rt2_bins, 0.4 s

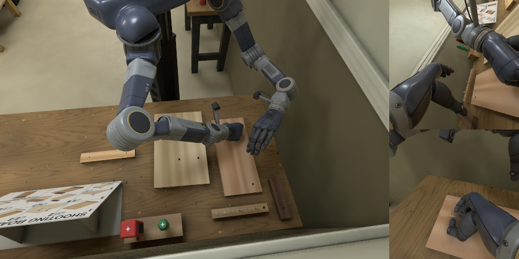R 396 -64 15, -35 38 -86, 73 68 0, 10, tips 18 29 107, 17 65 108, 7 43 75, -10 40 66, -22 39 60. L 548 -128 142, 41 -56 -72, 24 82 -51, 96, tips 15 12 123, 21 -106 124, 4 -106 125, -13 -107 122, -28 -104 102. Base. Camera 546 -508 819, -29 36 -89, 75 66 2

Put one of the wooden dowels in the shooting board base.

0 128 127 129 128 128 128 252 128 130 128 129 123 128 128 128 128 128 128 128 128 128 128 128 128 128 128 128 128 0 128 128 128 128 128 128 128 128 128 128 128 128 128 128 128 128 128 128
